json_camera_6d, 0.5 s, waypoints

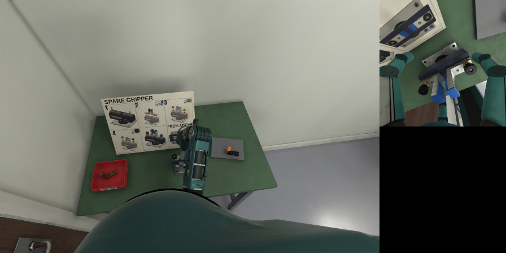R -8 115 820, 0 57 82, 61 65 -45, 131, tips 0 -74 153, 64 37 153, -64 37 153. Base. Camera 845, 0 -57 -82
{"arm": {"position": [-0.008, 0.115, 0.820], "rotation": [0.793, -0.502, 0.346, 0.610, 0.652, -0.450], "gripper": 0.131, "thumb": [0.000, -0.074, 0.153], "index": [0.064, 0.037, 0.153], "middle": [-0.064, 0.037, 0.153]}, "base": [0.000, 0.000, 0.000]}

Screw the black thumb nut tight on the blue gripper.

{"arm": {"position": [0.020, 0.121, 0.820], "rotation": [0.759, -0.536, 0.370, 0.651, 0.625, -0.431], "gripper": 0.096, "thumb": [0.000, -0.061, 0.153], "index": [0.045, 0.026, 0.153], "middle": [-0.046, 0.026, 0.153]}, "base": [0.000, 0.000, 0.000]}
